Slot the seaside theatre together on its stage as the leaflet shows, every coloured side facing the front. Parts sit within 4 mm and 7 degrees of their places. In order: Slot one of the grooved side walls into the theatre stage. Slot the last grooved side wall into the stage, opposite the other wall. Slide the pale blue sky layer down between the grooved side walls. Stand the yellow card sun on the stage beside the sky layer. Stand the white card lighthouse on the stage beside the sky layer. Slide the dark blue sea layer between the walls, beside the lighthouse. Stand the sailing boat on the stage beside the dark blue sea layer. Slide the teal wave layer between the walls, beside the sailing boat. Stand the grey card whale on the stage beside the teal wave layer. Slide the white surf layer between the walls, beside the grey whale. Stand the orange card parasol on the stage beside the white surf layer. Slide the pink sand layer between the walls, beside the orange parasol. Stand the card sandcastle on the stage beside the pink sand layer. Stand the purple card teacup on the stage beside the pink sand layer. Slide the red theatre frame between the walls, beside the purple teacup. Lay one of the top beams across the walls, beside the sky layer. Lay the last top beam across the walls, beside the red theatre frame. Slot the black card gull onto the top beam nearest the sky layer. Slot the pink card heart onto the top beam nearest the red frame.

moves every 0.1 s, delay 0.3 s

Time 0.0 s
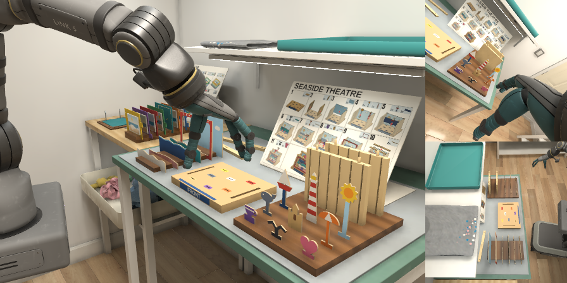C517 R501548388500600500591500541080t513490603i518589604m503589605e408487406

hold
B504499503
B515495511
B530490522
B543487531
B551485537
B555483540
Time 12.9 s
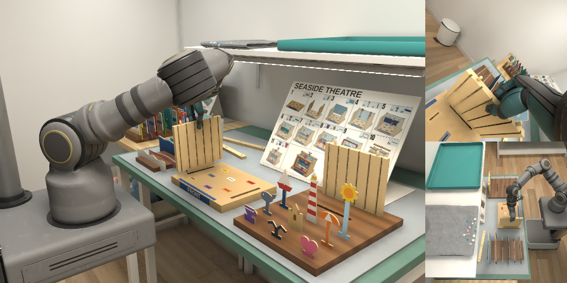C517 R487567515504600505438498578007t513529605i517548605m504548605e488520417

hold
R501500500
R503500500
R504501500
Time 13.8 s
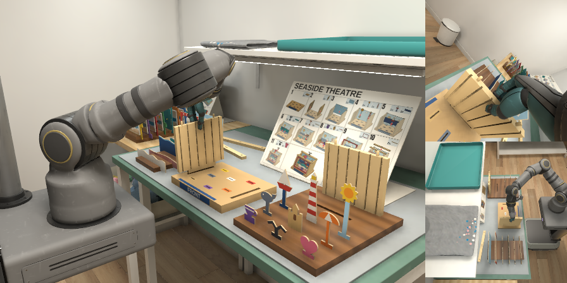C517 R488567515504600505438498578007t513529605i517548605m504548605e489521418

R497501499
R500502500499499500500
R503504502498499502500
R504505503498499503500
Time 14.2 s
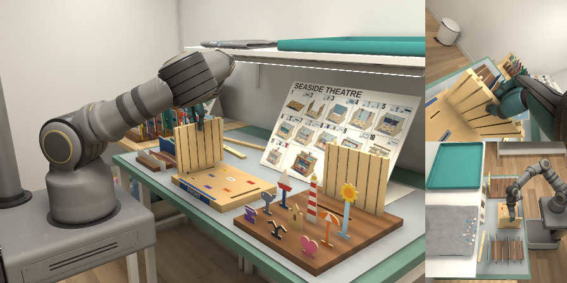C517 R487568515504600505438498578007t513529605i517548605m504548605e489521417

R504505503498500503500
R503504502499500502500
R502504501
R501503500
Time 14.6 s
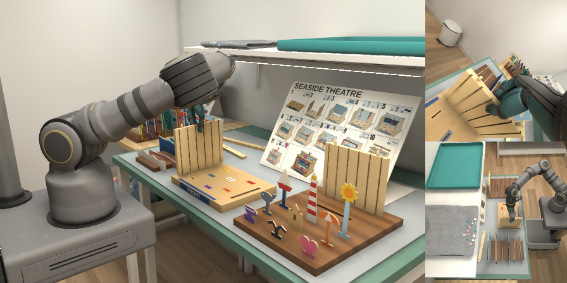C517 R487570515502600503437499577007t513529605i517548605m504548605e489522419

hold
hold
Rt497495500i500505500m500505500
Rt497488499i500508500m500510500
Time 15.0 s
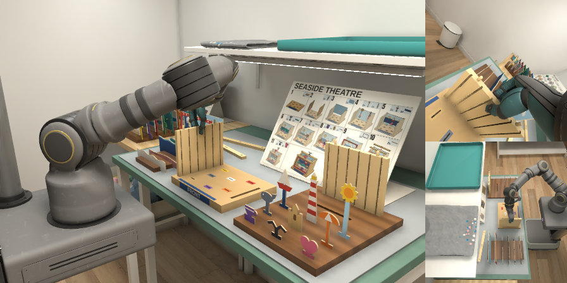C517 R488571516501600502437498577007t514529605i517548605m504548605e490523420

Rt497486498i499508500m501509499
R500501500i500505500m500506500
Rt499500500i500499500m500499500
Rt500506501m499497501
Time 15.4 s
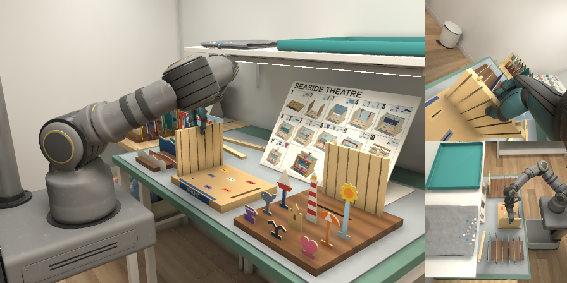C517 R488571516501600502437499577019t511522604i517554605m504554605e490523420

Rt500507501
Ri501498500
Rm500499500
Rt500501500
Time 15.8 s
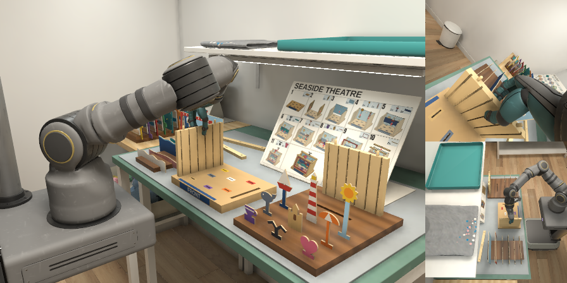C517 R488572516501600502437499577022t510520604i517555605m504555605e490523420

hold
hold
R501488499t502496500i500507500m500507500
R502478499500501500500t502492500i500511500m500510500
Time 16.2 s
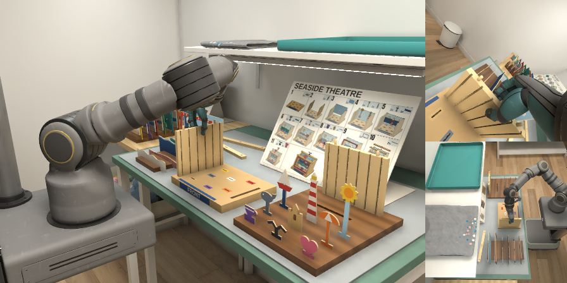C517 R488572516501600502437499577018t511523604i518553605m504554605e490523420

R508471496500506500500
R515472494500511500500
R525474489500517501500e493490486
R531477486500520501500
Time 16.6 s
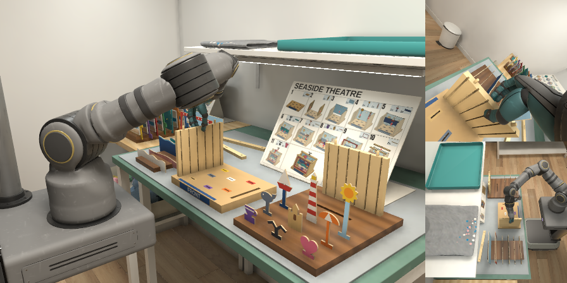C517 R488568516501600502437498577026t512520604i518559605m504559605e490522420

R537480483500522500500
R539482481500523500500
R542483479501523500500
R544485477501523500500
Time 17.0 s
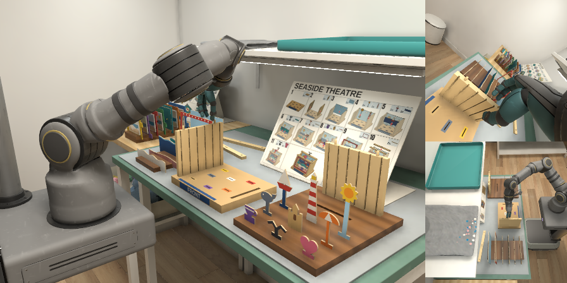C517 R497558512500600502454498589036t512515604i518564605m504563605e487518416

R547487474500523500500
R549490472500523500500
R551492470500523500500
R552495469500523500500e496499491
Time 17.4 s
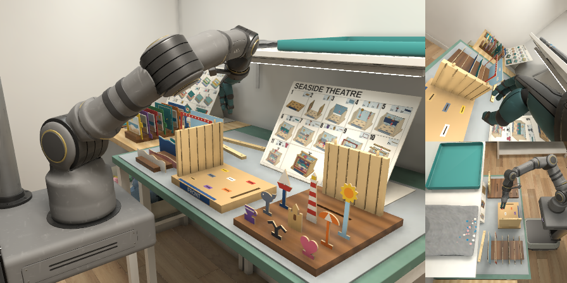C517 R511553504501600503480497598036t512515604i518564605m504564605e483514410

R554498468500523500500
R555500466500523500500
R555503465500523500500
R555506464500523500500
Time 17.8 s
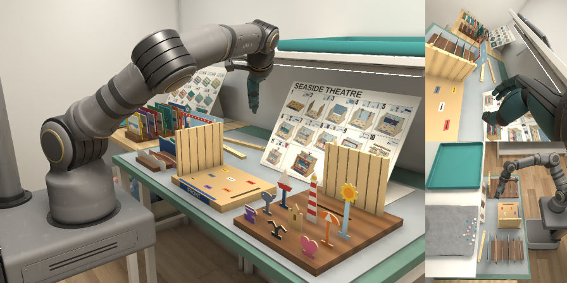C517 R529550494501600503508497600036t512515604i518564605m504564605e480512406

R555510465500523500500
R554512465500523500500
R552515465500523499500e510511504
R551517466500523499500
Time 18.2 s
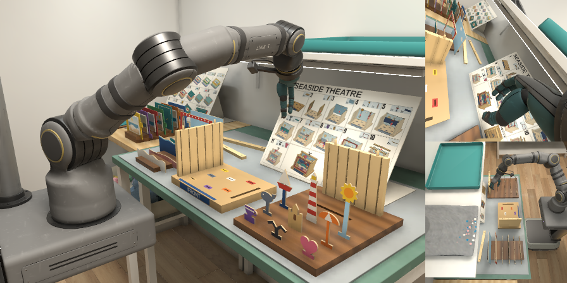C517 R548552481501600503535497594036t512515604i518564605m504564605e481513405

R549519468500523499500
R546520470500522500500
R540520474500521499500
R534521478500519499500
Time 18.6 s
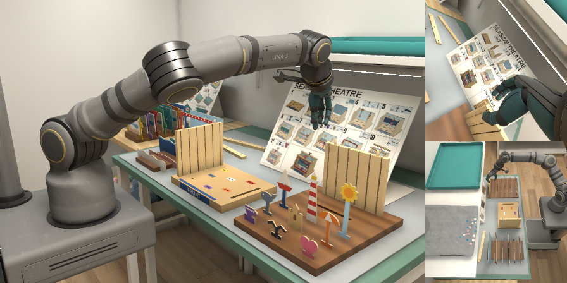C517 R567557469502600502560497580036t512515604i518564605m504564605e484516407

R524522484500514499500
R516524490500509500500
R508522496
R503519499500502500500
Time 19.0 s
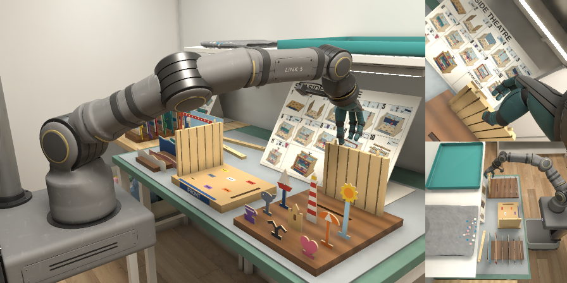C517 R580564459502600502577497563036t512515604i518564605m504564605e487521411

R500511500
hold
R500501500
hold
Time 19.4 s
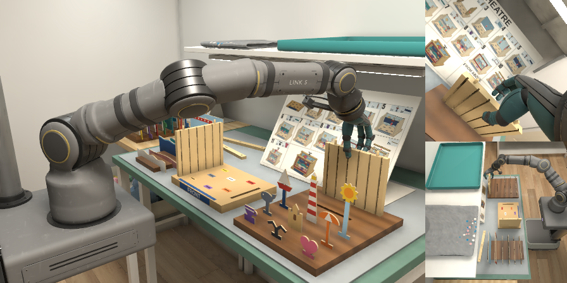C517 R583571458502600502581497559036t512515604i518564605m504564605e489524411

hold
Rt502512500i500491501m500489500
Rt502515500i500492501m500490501
Ri500492501m500490500
Ri500490499m500492499
Rt500503500m500494499
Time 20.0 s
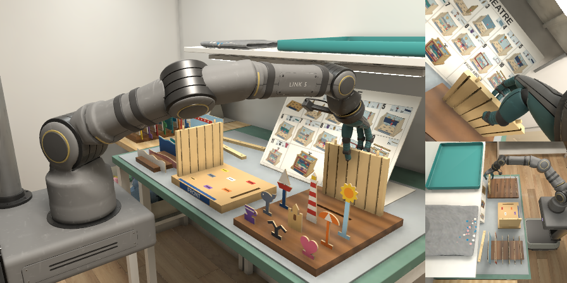C517 R583572458503600502581497559032t513517604i518563605m504561606e489524411

Rt500502500m500495499
Rt499504500i499496500m500494499
Rt499508499i499494499m500492498
Rt499511499i499493499m500492498
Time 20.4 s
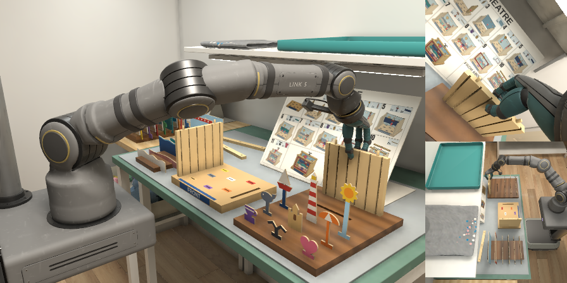C517 R583572458503600502581497559010t514528605i518551606m504551606e489524411

Rt499513497i499493498m500492497
Rt500516495i499493497m501493496
Rt499514495i500495497m501493495
hold
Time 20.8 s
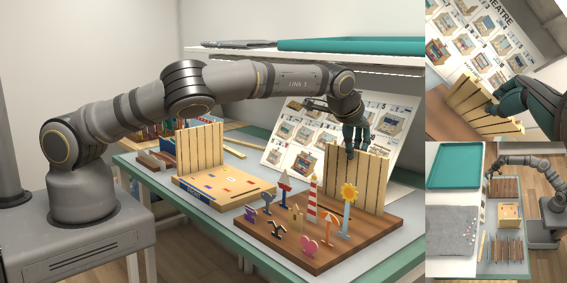C517 R583572458503600502581497559008t513527606i518548606m503548606e489524411

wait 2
R500498499
R500496499
R499491499
R499486500
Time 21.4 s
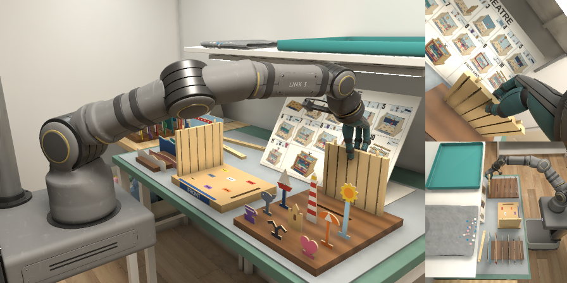C517 R583572458502600502581497559007t513528605i518548605m504548605e489524411

R500483500
R500483501
R500488501
hold
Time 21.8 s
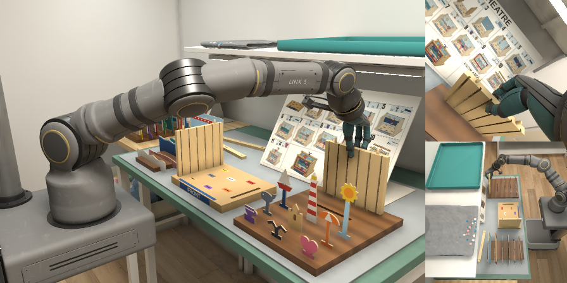C517 R583570457502600502581497559007t513528605i518548605m504548605e489524411

hold
hold
R495493502500504500500
R490487505500509500500
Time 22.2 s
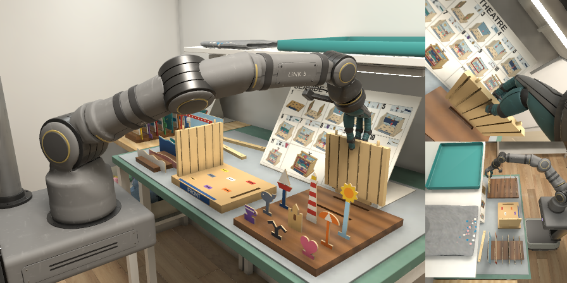C517 R583566458502600502581497559007t513528605i518548605m504548605e489522412

R484480508499515500500e484473499
R479478510499519500500
R475476511499521501500
R473475512499523501500
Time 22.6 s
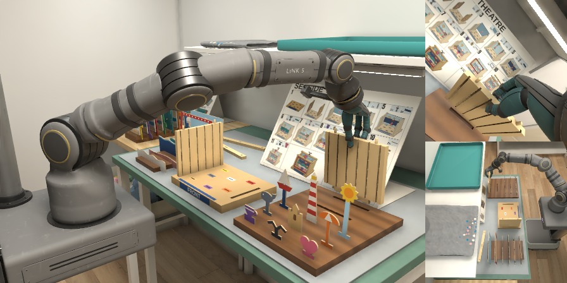C517 R582564458503600502583497555007t513528605i518548605m504548605e487520412

R471475513499524501500
R470476514499524501500
R468477513499524501500
R468478513500524501500
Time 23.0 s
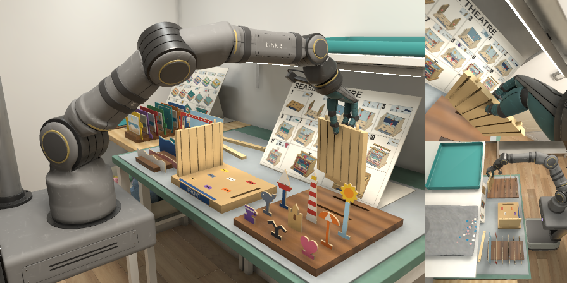C517 R574556462502600500594498534007t513528605i518548605m504548605e479508414

R467480513499524501500
R465482512499524501500
R464486512499524501500
R462490510499524501500
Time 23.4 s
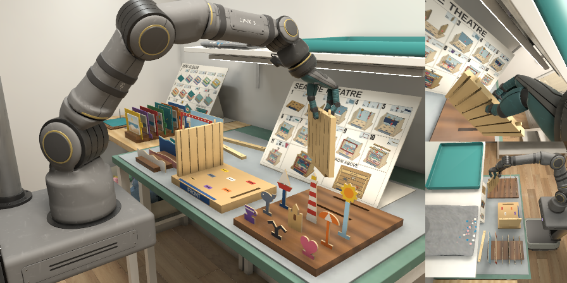C517 R563549467501600499600499505007t513528605i518548605m504548605e470498422

R462497509499524501500
R461503507499524501500
R461511506499524501500
R462517504499524501500
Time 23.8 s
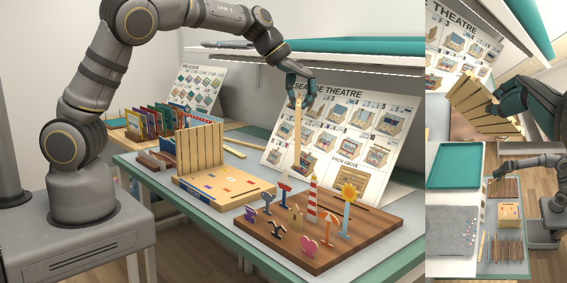C517 R550544471500600498597499476007t513528605i518548605m504548605e462492428

R464524502499524502500
R467528501499523502500e503502505
R471529500499521501500
R476527500499519501500
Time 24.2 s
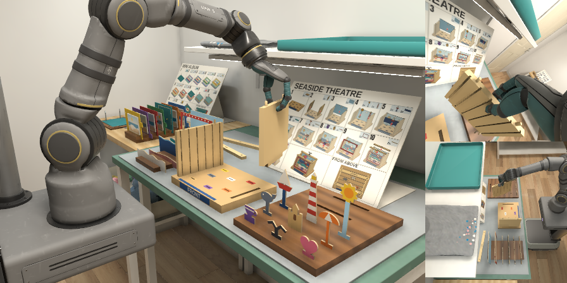C517 R536547473499600498586500449007t513528605i518548605m504548605e457490432

R481524499499516501500
R486520500500512501500
R491517499500507501500
R495515499500504501500
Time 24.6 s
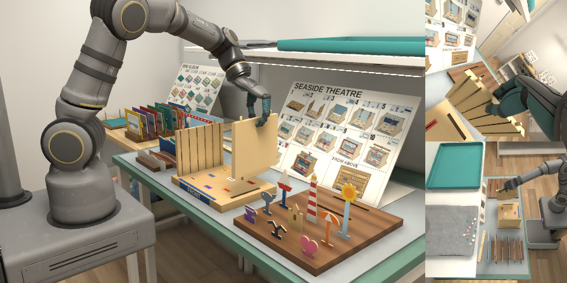C517 R526556474497600497570500428007t513528605i518548605m504548605e458491434

R499513500
R500511500
R500507500
hold
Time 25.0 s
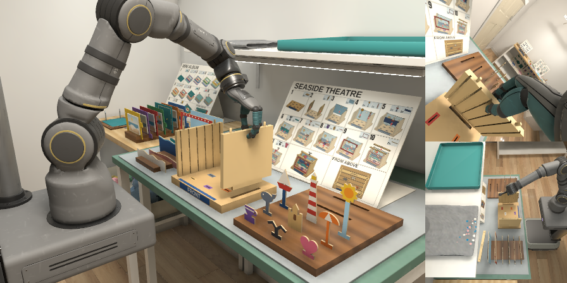C517 R522563474496600497561500421007t513528605i518548605m504548605e460492435

hold
R501500500
hold
hold
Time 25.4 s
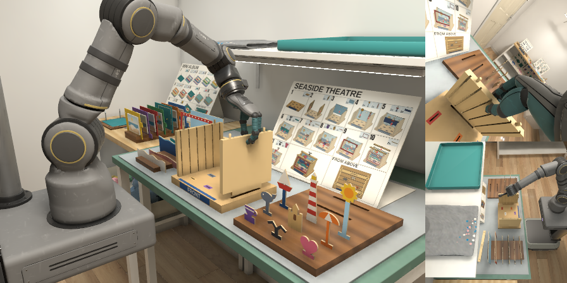C517 R521566474496600497561500421007t513528605i518548605m504548605e461493435

hold
hold
R499499500
R498499500
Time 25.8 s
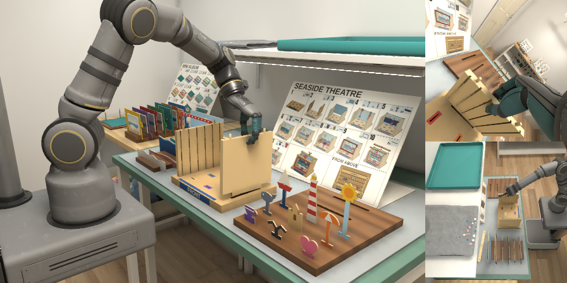C517 R522567474496600497561500421007t513528605i518548605m504548605e461493435

R498500500
R499501500
R500502500
R500502500
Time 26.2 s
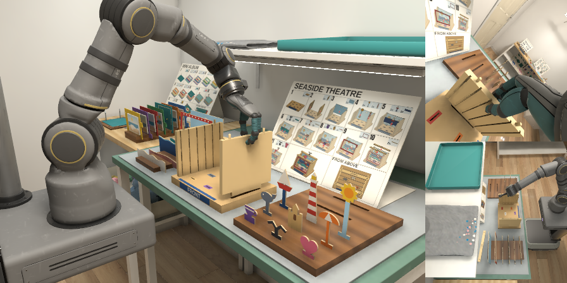C517 R521567474496600497561500421007t513528605i518548605m504548605e461493435

R502501500500499501500
R504501499
R504502498501499501500
R501503497502500499500
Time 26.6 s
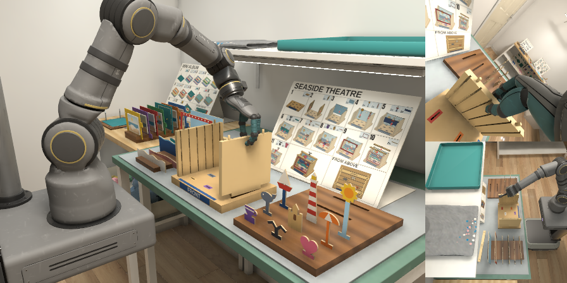C517 R521567474496600497561500421007t513528605i518548605m504548605e461493436

R498504497503500498500
R496505497503500497500
R496505497
R498505498501500498500
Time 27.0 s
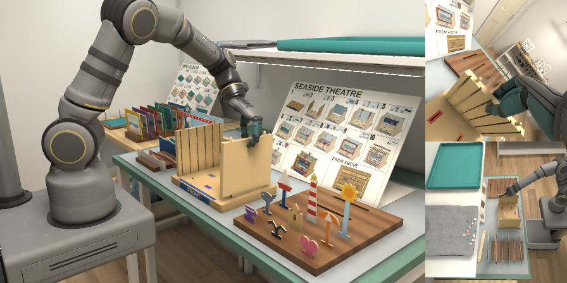C517 R522569474496600499561502421007t513528605i518548605m504548605e461493435

R500504499
hold
hold
R500500500
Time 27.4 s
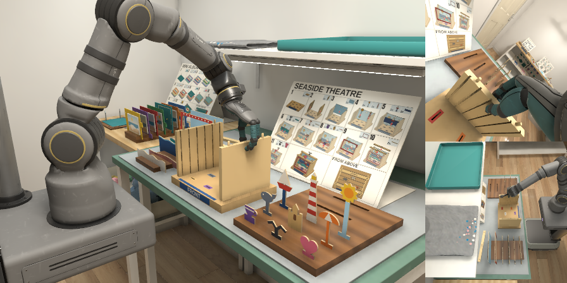C517 R521571473498600501562502421007t513528605i518548605m504548605e459492435

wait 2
Rt497487499i500507500m500508500
Rt498489498i500508500m500509499
Rt499489498i499508500m501509499
Rt499494499i500503500m500504500
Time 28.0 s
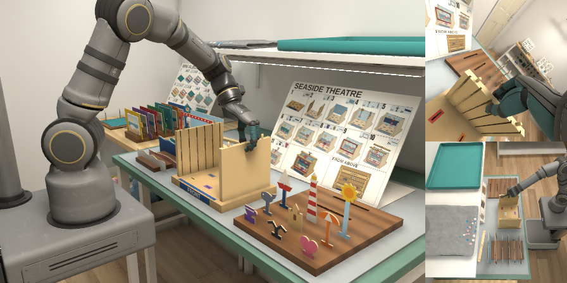C517 R520571473499600501562502421007t513528605i518548605m504548605e459492435

Rt499501500i500499500m500499501
Rt499505500i500497500m499497501
Rt500506501
hold
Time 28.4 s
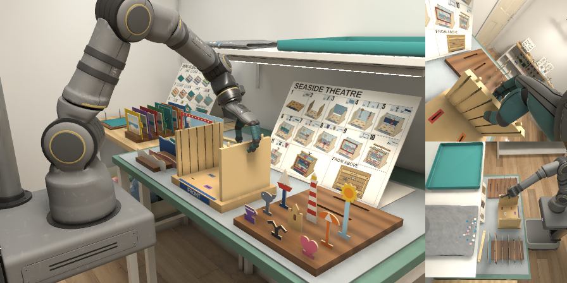C517 R520571473499600501562502421027t511517604i517556605m504557604e459492435

hold
hold
hold
R500489500t502499500i500504501m500503501
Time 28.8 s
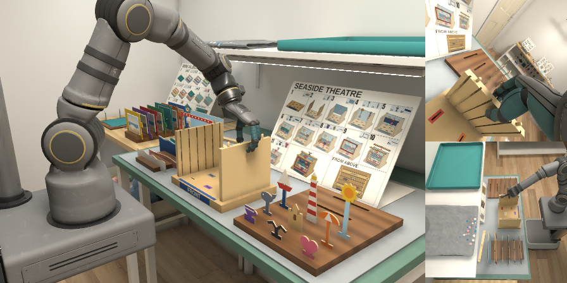C517 R520571473499600501562502421018t510523605i517553605m503554605e459492435

R500479502500499500500
R497473512500494500500i500503500m500503500
R493475524500489499500
R489479539500483498500e498499505
R486482549500480498500
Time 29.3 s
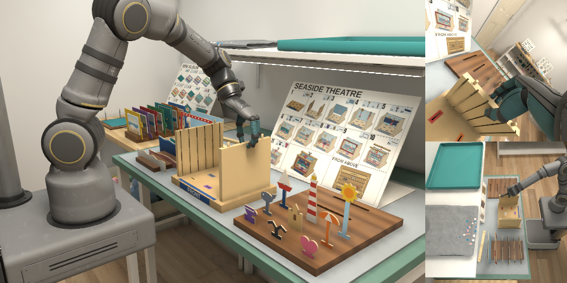C517 R520567473499600501562501422021t512522605i517557606m503556606e458491434

R486484555500478498500
R485486558500477498500
R485488560500477497500
R484490561500477497500
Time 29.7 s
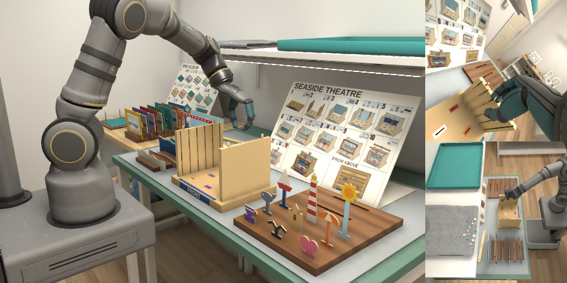C517 R517559487500600501577500436022t512522605i517557605m503557605e456490436

R485492562500478497500
R485494563500478497500e512517527
R484497563501477498500e511519528
R484500562501477498500e509520529
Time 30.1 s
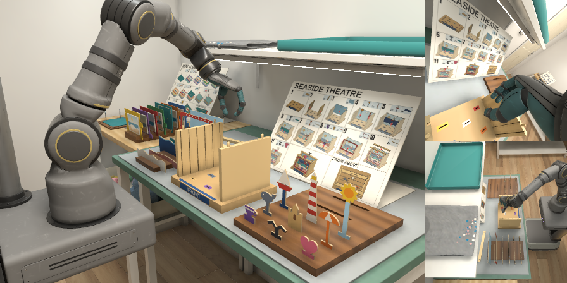C517 R511555508503600500591497459022t512522605i517557605m503557605e459493442

R484504560501477498500e505521530
R484507558500477497500e503521530
R484510556500477497500e501522529
R484512554501477497500e499522528
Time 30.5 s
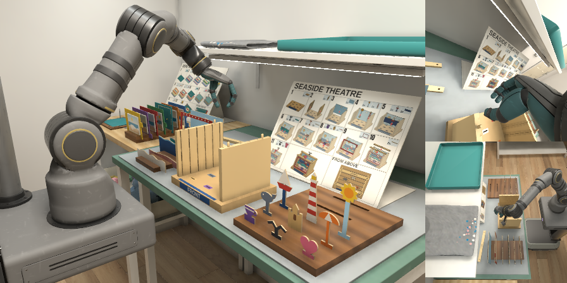C517 R506554530506600501599495485022t512522605i517557605m503557605e463500452

R484514551501477497500e498522525
R483516548501477497500
R483517545501477497500
R484518543501477498500
